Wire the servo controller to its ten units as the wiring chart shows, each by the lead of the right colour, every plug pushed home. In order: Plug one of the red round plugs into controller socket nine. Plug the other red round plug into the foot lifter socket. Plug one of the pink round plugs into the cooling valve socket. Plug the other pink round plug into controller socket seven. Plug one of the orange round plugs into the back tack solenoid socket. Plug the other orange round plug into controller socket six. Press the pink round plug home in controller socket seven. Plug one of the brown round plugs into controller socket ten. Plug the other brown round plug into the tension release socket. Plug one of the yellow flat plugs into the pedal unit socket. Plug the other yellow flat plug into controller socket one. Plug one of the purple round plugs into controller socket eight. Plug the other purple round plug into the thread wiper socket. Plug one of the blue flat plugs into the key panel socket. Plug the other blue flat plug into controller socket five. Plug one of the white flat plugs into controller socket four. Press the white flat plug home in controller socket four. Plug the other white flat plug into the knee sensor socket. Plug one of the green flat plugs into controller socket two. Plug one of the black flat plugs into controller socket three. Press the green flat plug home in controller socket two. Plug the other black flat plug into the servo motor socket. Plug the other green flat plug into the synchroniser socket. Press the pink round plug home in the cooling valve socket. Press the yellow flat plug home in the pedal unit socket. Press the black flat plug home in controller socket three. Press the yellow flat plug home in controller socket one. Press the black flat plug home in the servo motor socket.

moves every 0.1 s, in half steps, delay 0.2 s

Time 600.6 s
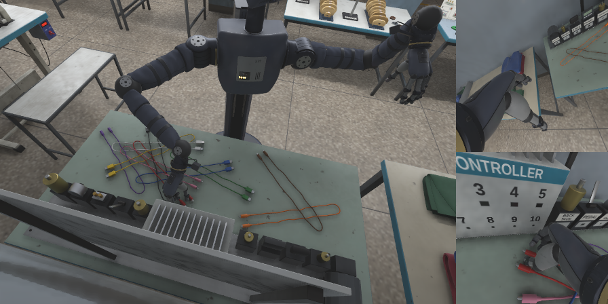C555 R466709333531591471432500427013t515527624i516567625m506544574r490540566l479539559e413639419 L661620409500600500495500600096t515512623i521394624m504394625r487393622l472396602e672635479

hold
R499498499
hold
hold
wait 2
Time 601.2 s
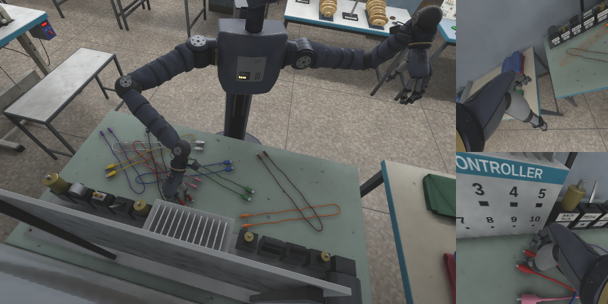C555 R466709333531591471431500427013t515527624i516567625m506544574r490540566l479539559e413639419 L661620409500600500495500600096t515512623i521394624m504394625r487393622l472396602e672635479

R501502501
R501504501
R501504501
R501504499
R501504499
R501504501
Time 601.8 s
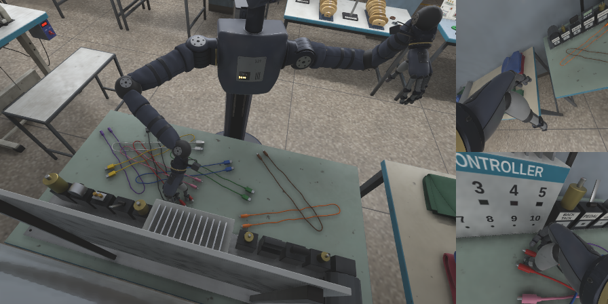C555 R466710333531591471431500427013t515527624i516567625m506544574r490540566l479539559e414639418 L661620409500600500495500600096t515512623i521394624m504394625r487393622l472396602e672635479

R501504501
R501504501
R500504500
R500504500
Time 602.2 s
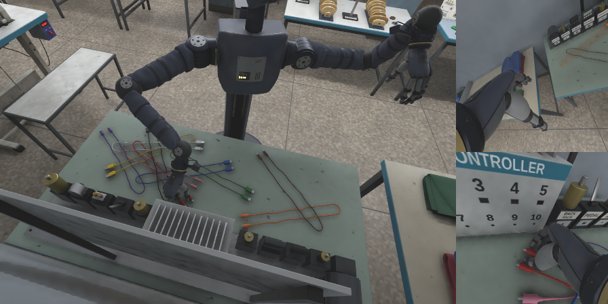C555 R466710333531591471431500427013t515527624i516567625m506544574r490540566l479539559e414640418 L661620409500600500495500600096t515512623i521394624m504394625r487393622l472396602e672635479

R500506500501502501500
R500500500500500500500
R500500500500500500500
hold
R500500500
